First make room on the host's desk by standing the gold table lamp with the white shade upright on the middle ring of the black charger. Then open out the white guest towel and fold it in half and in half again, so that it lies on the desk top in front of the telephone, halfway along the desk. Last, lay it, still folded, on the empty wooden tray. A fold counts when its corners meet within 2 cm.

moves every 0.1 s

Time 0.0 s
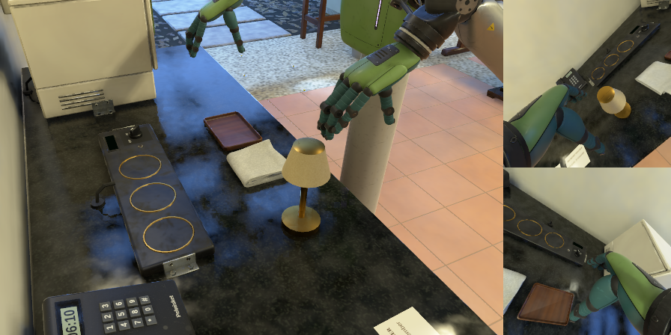C536 R478589496500600500402500478096t515488623i521606624m504606625r487607622l472604602e478554583 L542585400500600500597500523096t515512623i521394624m504394625r487393622l472396602e635583415

hold
Lt500501499i500498499
Lt500508497i500491496m500495498r500498499
Lt499515492i500484491m500490494r500492495l499495497
Lt501520487i500478485m500481487r500485490l499489492
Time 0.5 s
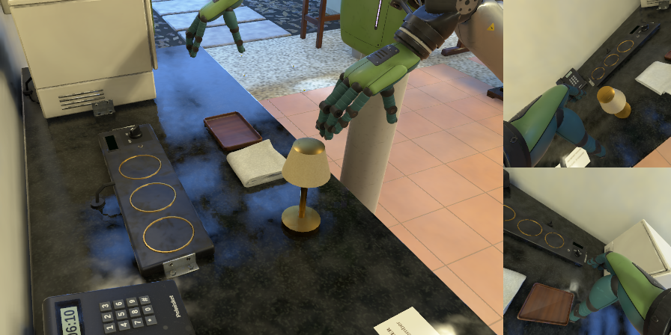C536 R478589496500600500402500478096t515488623i521606624m504606625r487607622l472604602e478554583 L542585400500600500597500523096t515516622i521392623m504391624r487392621l472395602e635584415

Lt502517486m500481486r500483488l498482484
Lt500510491i500490490l499487487
Lt499506494i500495494m500493494r500492494
Lr500494495l499495494
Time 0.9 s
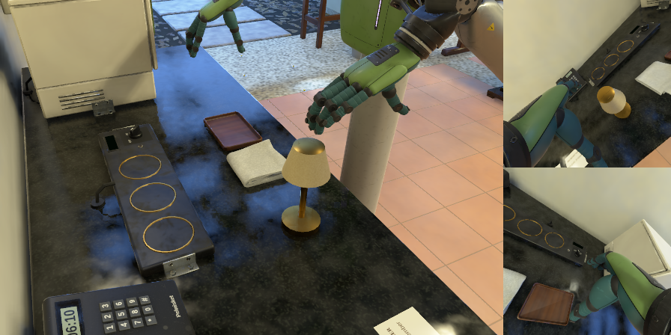C536 R478589496500600500402500478096t515488623i521606624m504606625r487607622l472604602e478554583 L542585400500600500597500523096t515536607i521371608m504371609r487374608l470378587e635583415

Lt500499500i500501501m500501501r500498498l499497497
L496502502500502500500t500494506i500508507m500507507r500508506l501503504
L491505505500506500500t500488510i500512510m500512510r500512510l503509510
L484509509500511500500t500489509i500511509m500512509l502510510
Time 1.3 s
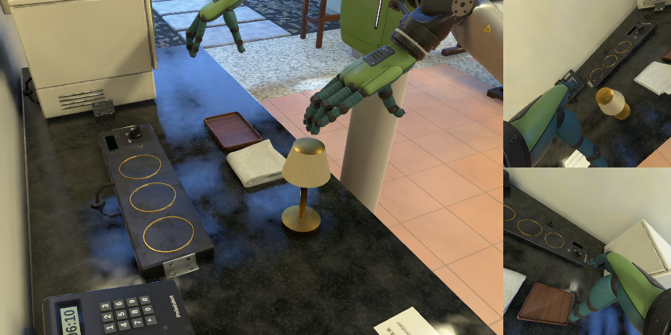C536 R478589496500600500402500478096t515488623i521606624m504606625r487607622l472604602e478554583 L540586401500600500598500519096t515531612i521377613m504376615r487378612l471380589e634583415

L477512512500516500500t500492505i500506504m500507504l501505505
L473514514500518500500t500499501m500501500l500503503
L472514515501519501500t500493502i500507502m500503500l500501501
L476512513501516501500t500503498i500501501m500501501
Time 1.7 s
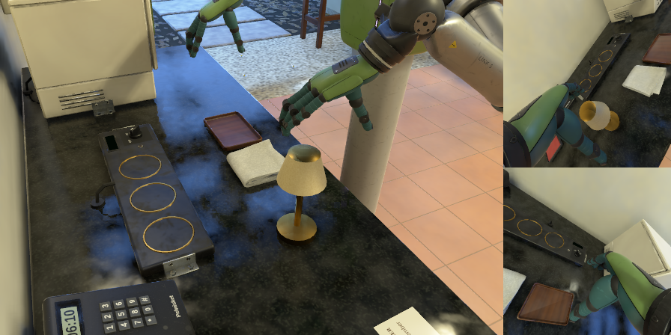C536 R478589496500600500402500478096t515488623i521606624m504606625r487607622l472604602e478554583 L531591406501600499600499497096t515524617i521384618m504382618r487382615l472385595e625585413

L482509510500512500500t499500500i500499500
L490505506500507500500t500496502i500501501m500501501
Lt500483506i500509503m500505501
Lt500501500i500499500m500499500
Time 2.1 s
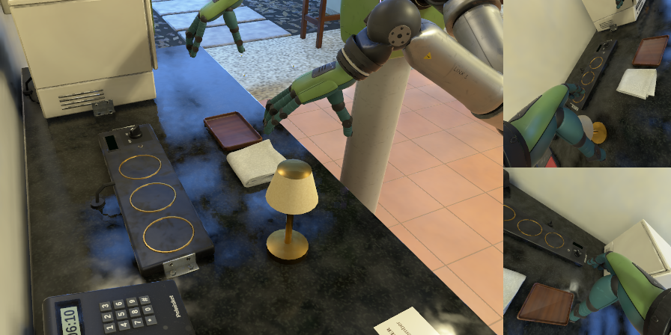C536 R478589496500600500402500478096t515488623i521606624m504606625r487607622l472604602e478554583 L524594410501600500598500481096t515517619i521388620m504385620r487382616l472386595e619587413

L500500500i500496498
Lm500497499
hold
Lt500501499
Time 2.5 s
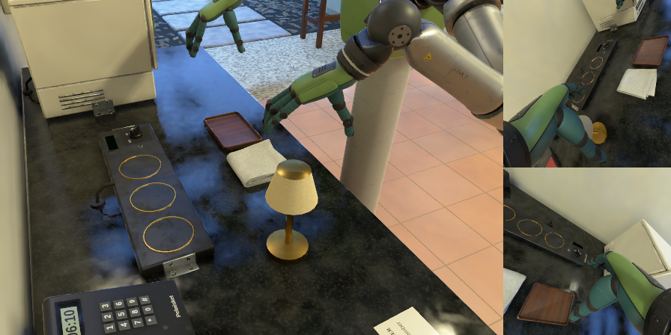C536 R478589496500600500402500478096t515488623i521606624m504606625r487607622l472604602e478554583 L524594410500600500598500482096t515523618i521384618m504383619r487382616l472386595e619587413

hold
L497501493
L492501483
L485502470
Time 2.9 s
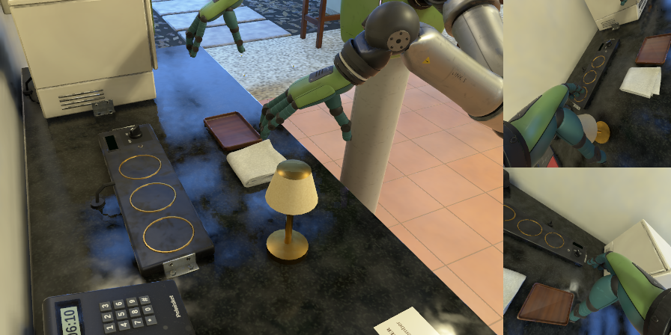C536 R478589496500600500402500478096t515488623i521606624m504606625r487607622l472604602e478554583 L523594407500600500598500482096t515523617i521384618m504383619r487382616l472386595e617587413

L481502460
L484509465
L489518477
L495525489499500501500
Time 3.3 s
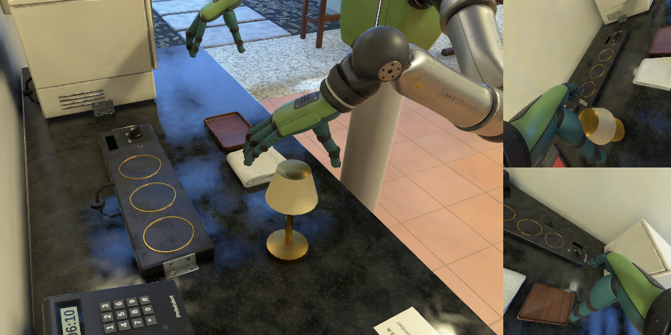C536 R478589496500600500402500478096t515488623i521606624m504606625r487607622l472604602e478554583 L516600392501600501598500481096t515523617i521384618m504383619r487382616l472386595e608587413

L498530496
L500530500
L500526500
L500516500
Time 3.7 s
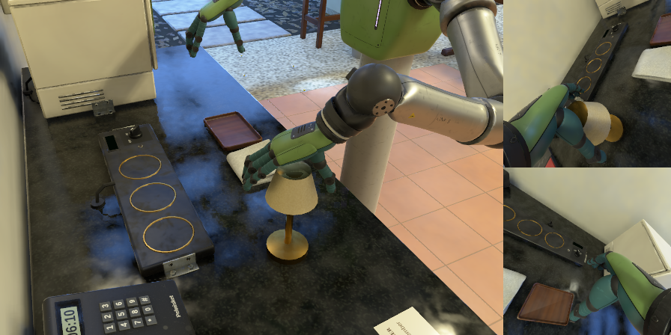C536 R478589496500600500402500478096t515488623i521606624m504606625r487607622l472604602e478554583 L516612392500600500598500481096t515523617i521384618m504383619r487382616l472386595e611592415

L500507500
hold
hold
hold
L500501500
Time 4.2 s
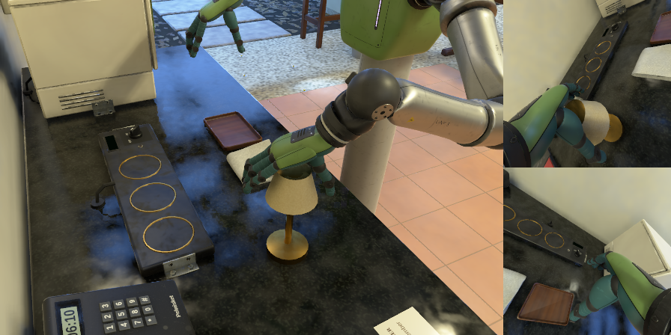C536 R478589496500600500402500478096t515488623i521606624m504606625r487607622l472604602e478554583 L516613392500600500598500481096t515523617i521384618m504383619r487382616l472386595e611593416

L500503500
L500505500
L500506500
L500505500
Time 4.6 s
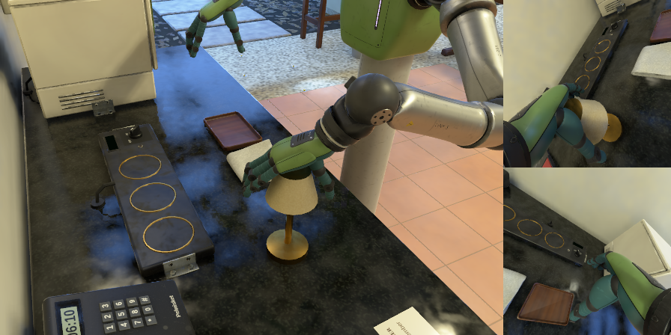C536 R478589496500600500402500478096t515488623i521606624m504606625r487607622l472604602e478554583 L516615392500600500598500481096t515523617i521384618m504383619r487382616l472386595e612593416

L500505500
L500505500
L500506500
L500506500
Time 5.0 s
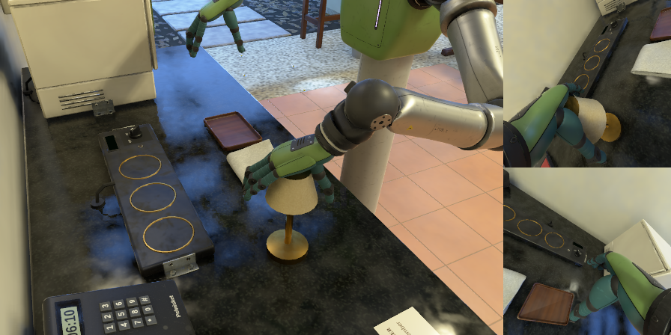C536 R478589496500600500402500478096t515488623i521606624m504606625r487607622l472604602e478554583 L516617392500600500598500481096t515523617i521384618m504383619r487382616l472386595e612594416

L500499500
hold
hold
Lt501500500
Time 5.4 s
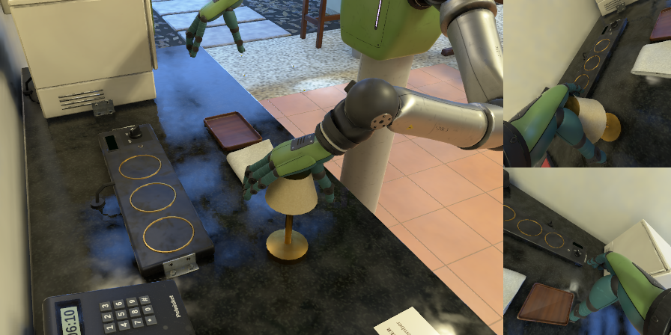C536 R478589496500600500402500478096t515488623i521606624m504606625r487607622l472604602e478554583 L516616392500600500598500481096t515523617i521384618m504383619r487382616l472386595e612594416

hold
hold
L499500500i500502502m500502502r500504502l500503502
Li500508505m500508505r500509505l500508506
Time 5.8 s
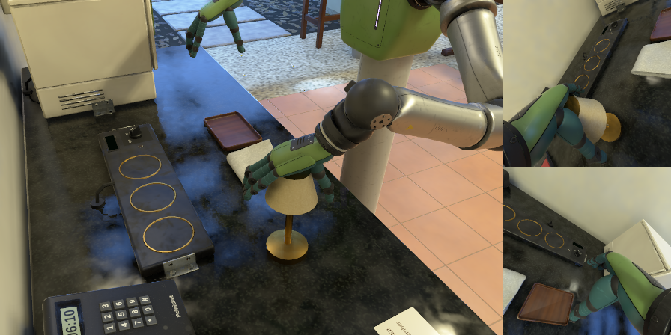C536 R478589496500600500402500478096t515488623i521606624m504606625r487607622l472604602e478554583 L516616392500600500598500481096t516523617i521384618m504384619r487383616l472387596e612594416

Lt499500500i500512507m500512506r500513506l500510507
Li500513505m500513504r500512504l500511507
Li500513503m500512502r500511502l500510505
Li500509501m500511500r500511500l500510505
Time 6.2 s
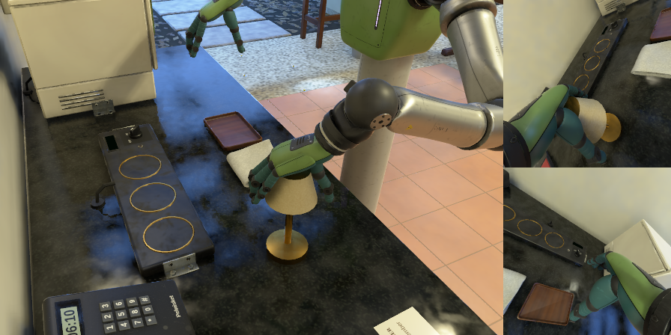C536 R478589496500600500402500478096t515488623i521606624m504606625r487607622l472604602e478554583 L516616392500600500598500481096t515523617i521402625m504400625r487400622l473404607e612594416

Li500509500m500512500r500512500l500511504
Li500512500m500512500r500512500l500505502
Lt500496501i500501500m500499500r500504500l500499500
Lt500491503i500499501m500498500
Lt500490504i500502501m500501500r500501500l500498499
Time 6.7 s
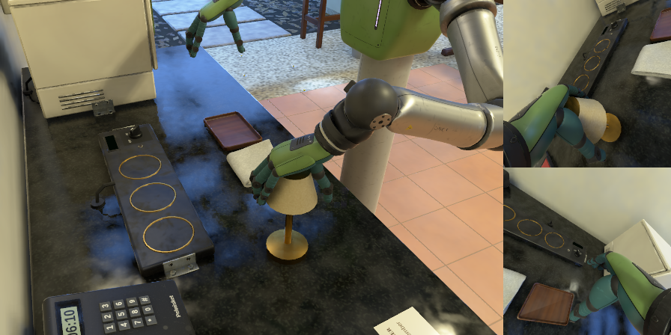C536 R478589496500600500402500478096t515488623i521606624m504606625r487607622l472604602e478554583 L516616392500600500598500481096t515519618i521407626m504407625r487410622l473409609e612594416

Lt500490504i500505500l500501500
Li500505500
Lt500494502i500505500m500504500r500502500l499500500
Lt500494502i500507500m500505500r500503500l499499499
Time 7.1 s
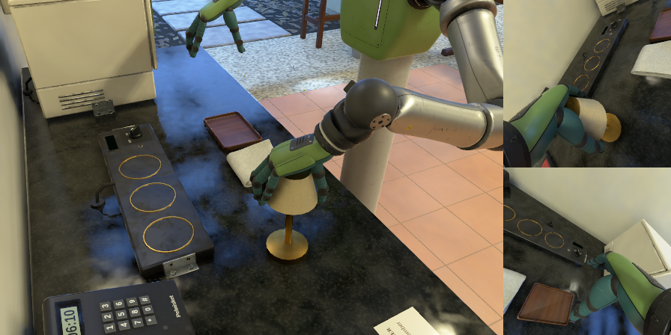C536 R478589496500600500402500478096t515488623i521606624m504606625r487607622l472604602e478554583 L516616392500600500598500481086t515510622i521410626m504409625r487411622l474413610e612594416

L500499500t500494502i500508500m500506500l499499499
L500490500t500492502i500510500m500506500r500504500l499500499
L499478501t500484504i500516499m500512499l499504499
L493467503t499482504l499504499
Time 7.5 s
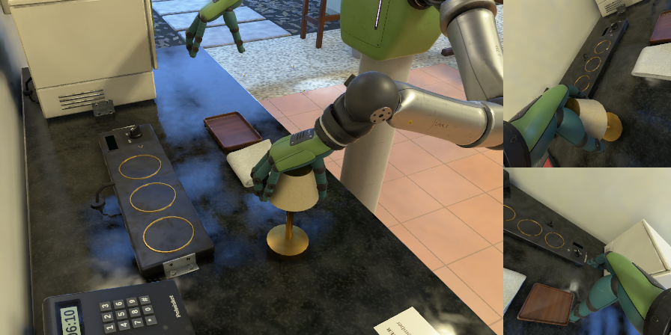C536 R478589496500600500402500478096t515488623i521606624m504606625r487607622l472604602e478554583 L515612392500600500598500481084t515510623i521412626m504411626r487412622l473417611e611592415

L485465507t499480504i499515499r501504500
L471476513
L460490518t499479504i499517499m500512499
L454496521t499478504
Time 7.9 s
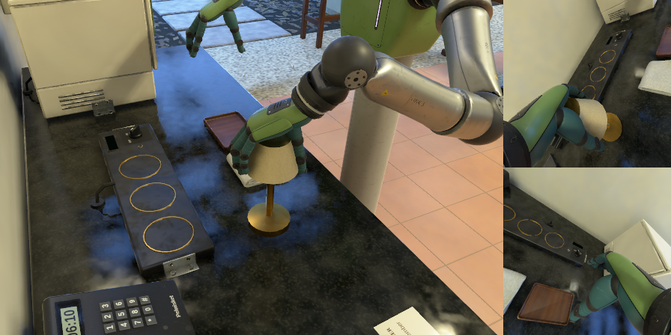C536 R478589496500600500402500478096t515488623i521606624m504606625r487607622l472604602e478554583 L506603396500600500598500481083t515510623i521412625m504411626r487412622l473420610e598590415

L454497520t499477504i499518499m501513498
L454498520
L453498521t499475504i499521499m501514498
L454498521
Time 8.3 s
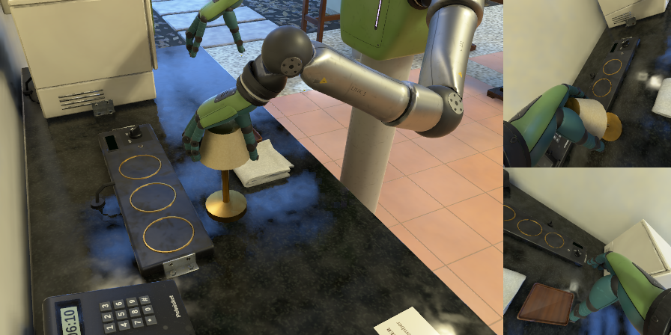C536 R478589496500600500402500478096t515488623i521606624m504606625r487607622l472604602e478554583 L486603405500600500598500481083t515509624i521411626m504411626r487412622l473420610e579589420

L455497521t499473504i499522498m500515498
L454497521
L453497521t498472503i499524497m501516497
L455498520t498471503i499525497m501517497r501506500
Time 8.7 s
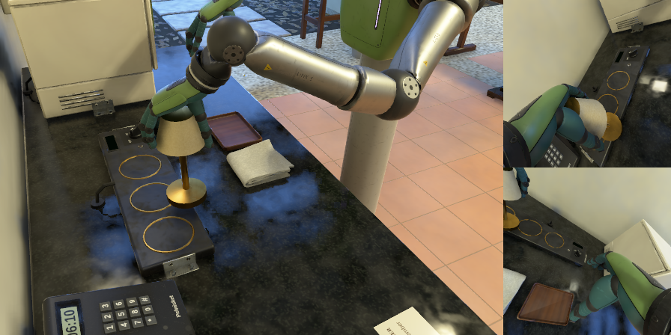C536 R478589496500600500402500478096t515488623i521606624m504606625r487607622l472604602e478554583 L466602414501600500598499481083t515509624i521411626m504410626r487411622l473420610e562584428

L456498520t498470503
L464502516t499468503i499525497
L474507512
L487513505
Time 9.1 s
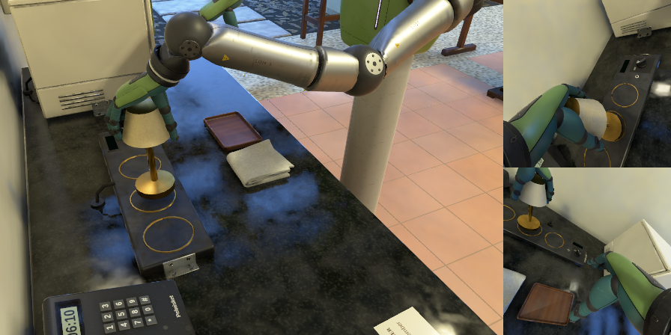C536 R478589496500600500402500478096t515488623i521606624m504606625r487607622l472604602e478554583 L448604422501600500598499481083t515508624i522412625m504411626r487411622l473420610e548577438

L495515501
L499510500
L500503500
L501499500
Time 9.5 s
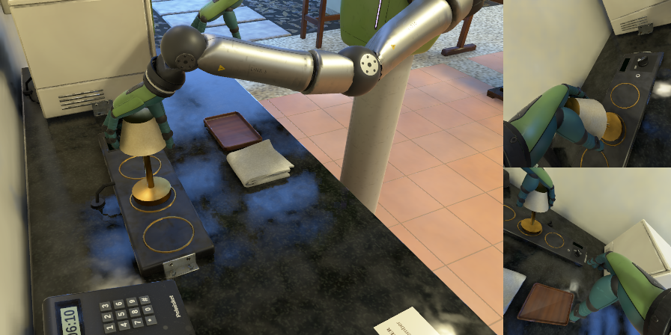C536 R478589496500600500402500478096t515488623i521606624m504606625r487607622l472604602e478554583 L446609423500600500598500481083t515508624i522412625m504411626r487411622l473420610e548578439

hold
hold
Lt499470503i498526497
L500499500
L500501500
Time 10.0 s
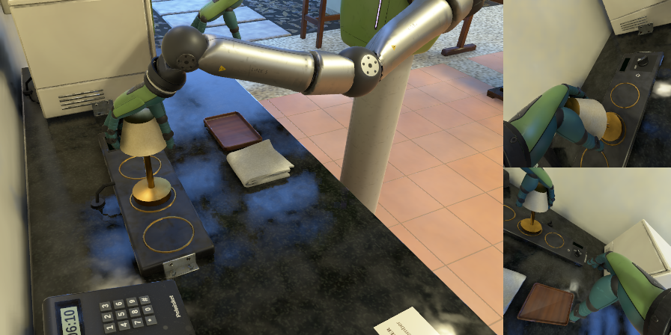C536 R478589496500600500402500478096t515488623i521606624m504606625r487607622l472604602e478554583 L447609423500600500598500481083t515509624i521412625m504411626r487411622l473420610e548579439

L500502500
L500502500
L500501500
L500501500
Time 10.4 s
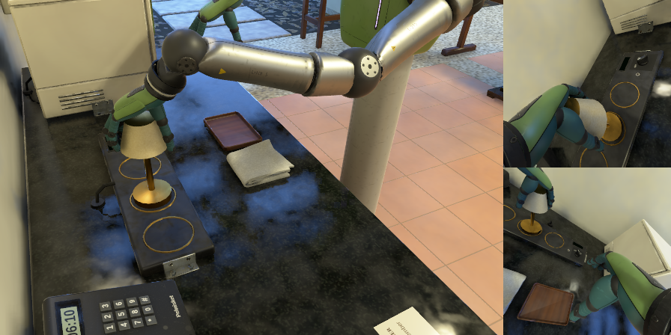C536 R478589496500600500402500478096t515488623i521606624m504606625r487607622l472604602e478554583 L447610423500600500598500481083t515509624i521412625m504411626r487412622l473420610e548579439

L500502500
L500503500
L500499500
hold
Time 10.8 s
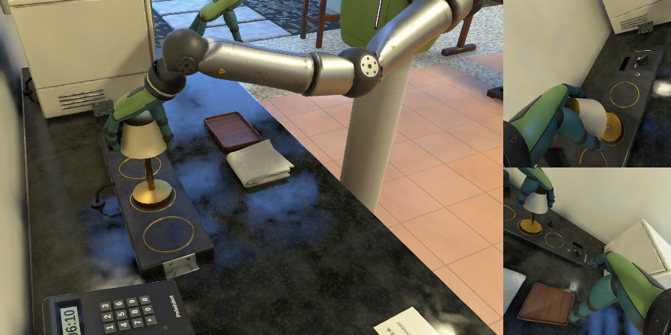C536 R478589496500600500402500478096t515488623i521606624m504606625r487607622l472604602e478554583 L446610423500600499598499481083t514509624i521412625m504411626r487412622l473420610e548579439

hold
hold
hold
hold
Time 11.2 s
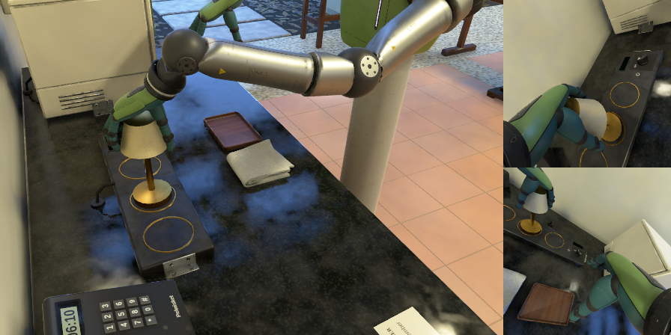C536 R478589496500600500402500478096t515488623i521606624m504606625r487607622l472604602e478554583 L446610423500600500598500481084t515510624i521411625m504410626r487412622l473420610e548579439

L500500500t500473504i499523498m501515498
Lt500488502i499511500m500507499r500503500
Lt500501500i500499500m500500501r500499500
Lm500499500l500499500
Lt500501500i500499500m500499500r500498500l500498500
Lt500501500i500499500m500499499r500498500l500497500
Lt500502499i500498500m500498499r500496500l500495500
Lt500507496i499489500m500485499r500485500l500486497
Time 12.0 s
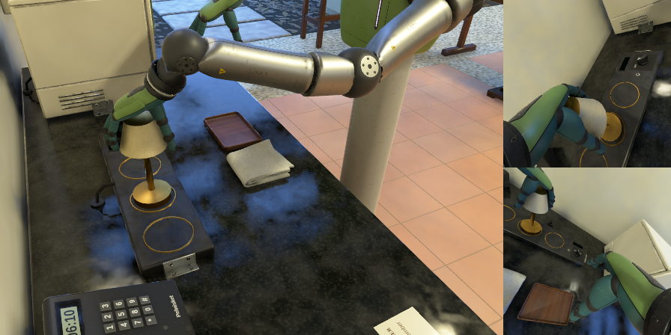C536 R478589496500600500402500478096t515488623i521606624m504606625r487607622l472604602e478554583 L446610423500600500598500481091t515513623i521407625m504407626r487408622l472416610e548579439

Lt500515492i499478495m500478496r500480497l500483495
Lt502517488i500480493m500481494r501484496l500477488
Lt503514489i500489494r501490495l500483490
Lt498508492i500494497r500494497
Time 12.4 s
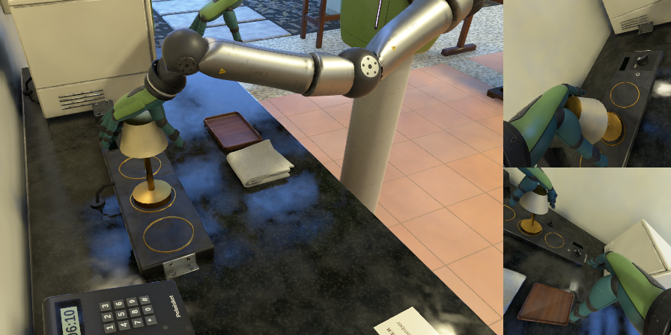C536 R478589496500600500402500478096t515488623i521606624m504606625r487607622l472604602e478554583 L446610423500600500598500481096t515528613i521388621m504385621r488388618l473394601e548579439

Li500495497
Lt501503495l499497498
Lt501499499
hold
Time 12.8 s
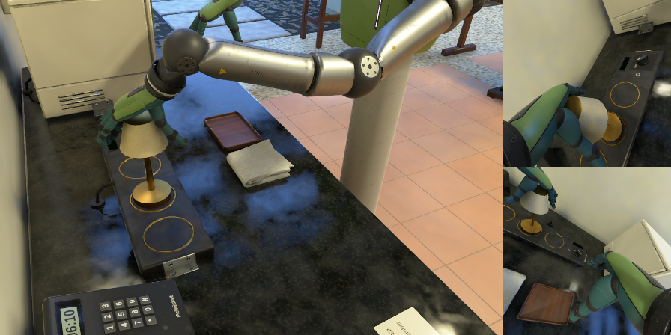C536 R478589496500600500402500478096t515488623i521606624m504606625r487607622l472604602e478554583 L447610423500600500598500481096t514534607i521386621m504384620r487384617l472387596e548579439

hold
L500501500t499500500
L500494500t499500501i500496496m500496497r500496496l500496496
L500483500t499501501
L500468500t500501500i500495495r500496497
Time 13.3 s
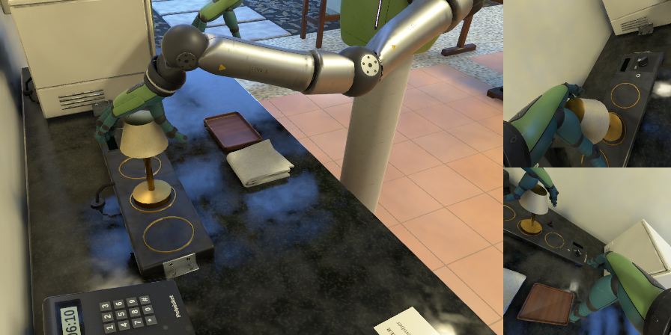C536 R478589496500600500402500478096t515488623i521606624m504606625r487607622l472604602e478554583 L446607423500600500598500481096t513534608i521384619m504381618r487382614l472386595e548578439

L501456500t501496504i500497497
L501455500t501494506
L500463500t501494506
L500477500t501496503
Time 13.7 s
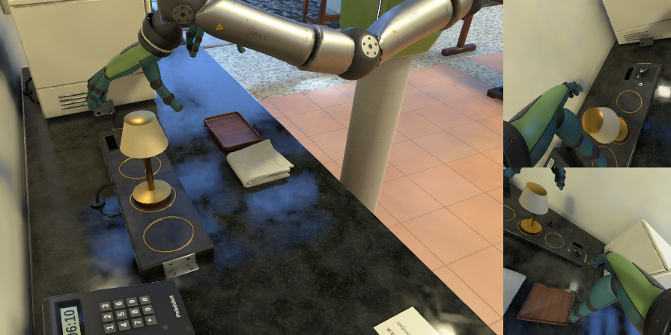C536 R478589496500600500402500478096t515488623i521606624m504606625r487607622l472604602e478554583 L447589423500600500598500481096t515529614i521381616m504380617r487379613l472386595e545568438

L500490500
Lt500498500
hold
hold
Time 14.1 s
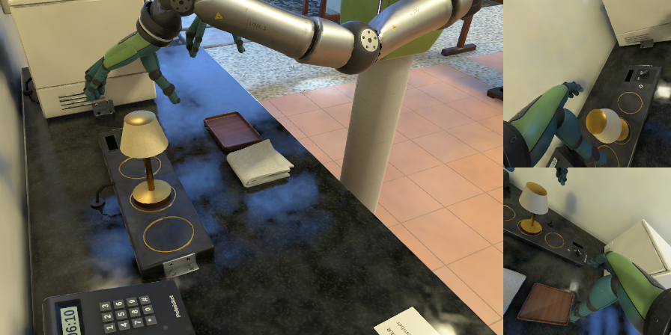C536 R478589496500600500402500478096t515488623i521606624m504606625r487607622l472604602e478554583 L447586423500600500598500481096t515525615i521381616m504380617r487379613l472386595e545567439

R501501500500498500500t500505501i500495501m500494500r500495500l500496502 L509500504t500497503i500504504m500506504r500506504l499505504
R501503500500495500500t500511501i500489501m500489500r500489500l500492504 L521500509t500490506i500510506m500511507r500511507l499510508
R502506499499490501500t500511501i500488501m500488500r500488500l500492504 L533501513t500489507i500512508m500512507r500512507l500512508
R503508499499485501500t500512500i500488500m500488500r500488500 L542502518t500491505i500513506m500512504r500512505l500512507
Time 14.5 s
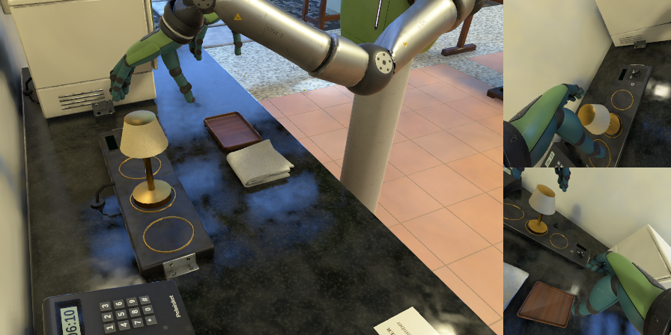C536 R478591495499600499406499467080t515499624i521594626m504595625r488595622l472597606e478555585 L457586427500600499598500481096t515516621i521391622m504391624r487391620l472397603e552575434

R504510499499483501500t500512500i500489500m500488500r500488500l501494503 L546506520t500494503i500511504m500512502r500512502
R504510499499482501500t500512500i500489500m500488500r500488500l501490503 L546512520t500492503i500511502m500510501r500510501
R504510499499482500500t500513500i500489500m500488500r500488500l500486502 L542520518501499500500t500488502i500509501m500511501r500512500l500505502e538529487
R504510500499482500500t500511500i500489500m500488500r500488500l500486501 L539527517501498501500i500511500m500512500r500513500l501509503
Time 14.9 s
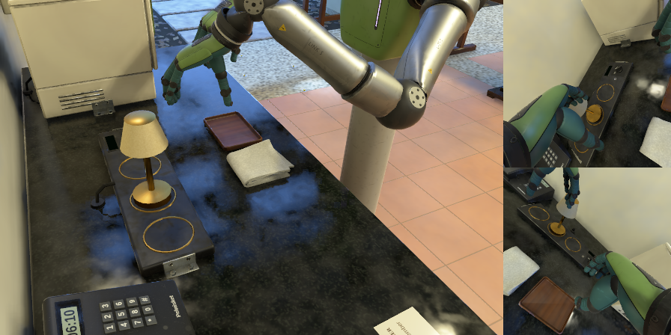C536 R480595495499600498418498443051t515514624i521580626m504580625r488580622l473583609e478558592 L476592435498600499598501483085t515505625i521405626m504405626r487405621l472406607e568589427

R504510499499482501500t500510500i500488500m500488500r500488500l500489500 L537531516t500492500i500512500m500512500r500512500l500510502
R504510499499482501500t500509500i500494500m500495500r500495500l500495500 L536533516502499501500t500491500i500511500m500512500r500512500l500510501
R504511499499482500500t500502500i500495500m500495500r500496500l500496500e500505515 L536533516502498501500t500489500i500512500m500512500r500512500l500512500
R504510499499482500500t500503500r500498500l500496500 L536532516501498501500t500488500i501512500m500512500r500512500l500513500
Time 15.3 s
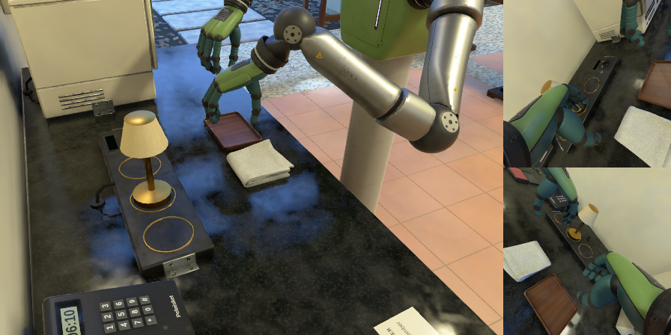C536 R481599494498600497434496425034t515522624i521571626m504572625r488572622l472576609e478561598 L489605441496600500599504485062t515495625i520418626m504419625r487419621l472418609e586601425

R503510499499482501500i500497500m500498500 L535533516501498501500t500489500i501512500m500512500r500512500l500511500
R503510499499482501500t501509498i500495499m500497499 L534532515501499501500t500490500i500505500m500505500r500505500l500505500
R503510499499482500500t500501500i500499500m500499500 L535533515501499501500t500489500i500506500m500505500r500504500l500502500
R504510499498482500500i500501500m500501500 L533532514501498501500t500489500r500502500l500501500
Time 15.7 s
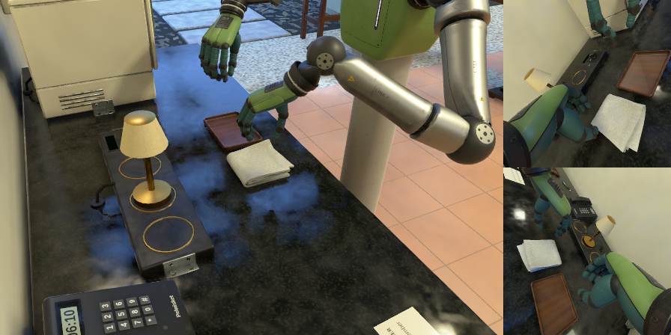C536 R483604494498600495460495408026t515527624i521567625m504568625r488570622l472572609e478564602 L507621449494600501599507488036t515481625i521430626m504430625r487430621l473428609e606609426

R503510499498483501500i500503500m500501500 L523531510t501494499i500506499m500504499
R502509499499485501500m500501500 L513530506t500499500i500501500m500501500
R502506499500489500500 L505527503500500500500t500496500i500502500m500501500
R502504500500493500500 L502523501t501487497i500505499m500503499
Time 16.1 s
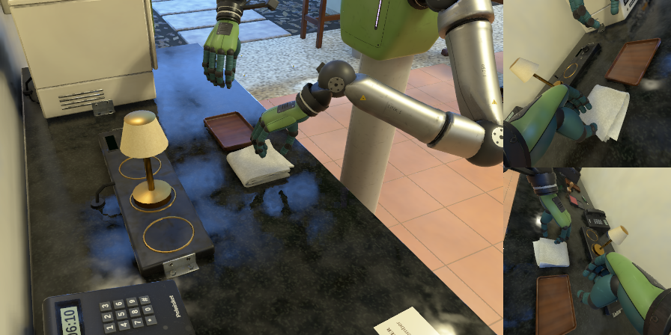C536 R484607493499600494479493402030t515524624i521569625m504569625r488570622l472572609e479566605 L512633451493600501599507489028t515475624i521433625m504432625r487431621l473429609e617612429

R501502500499496500500 L500513500t500498500i500501500m500501500
Li500498500m500499500
R500500500500500500500
L500500500
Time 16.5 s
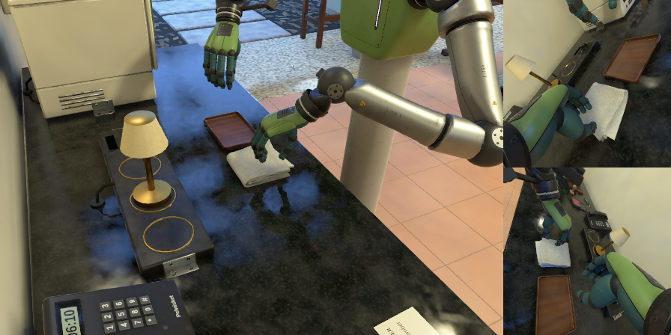C536 R484608493499600493482493402030t515524624i521569625m504569625r488570622l472572609e479567605 L512635451493600501599507489027t515474624i521433625m504432625r487431621l473429609e618613430

L500501500i500499500
L499506502t500501500
L499511503
L499513504500499500500
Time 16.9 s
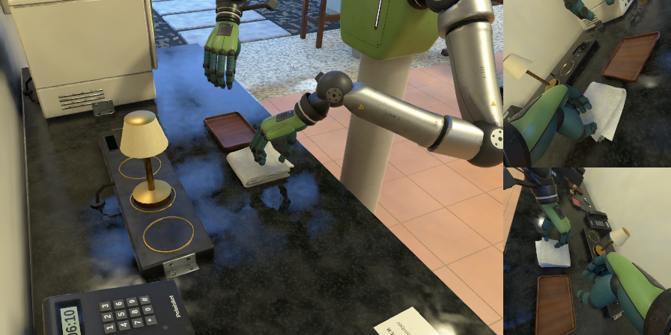C536 R484608493499600493482493402030t515524624i521569625m504569625r488570622l472572609e479567605 L512638452493600501599507489028t515475624i521432625m504432625r487431621l473429609e619614431

L499512504
L499508503
hold
hold
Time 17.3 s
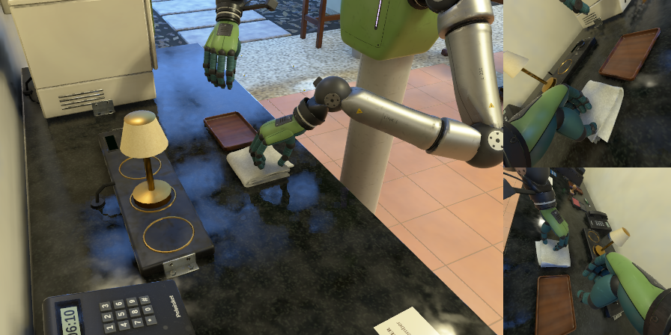C536 R484608493499600493482493402030t515524624i521569625m504569625r488570622l472572609e479567605 L511641453493600501599507490028t515475624i521432625m504432625r487431621l473429609e619615432

hold
hold
L500501500
hold
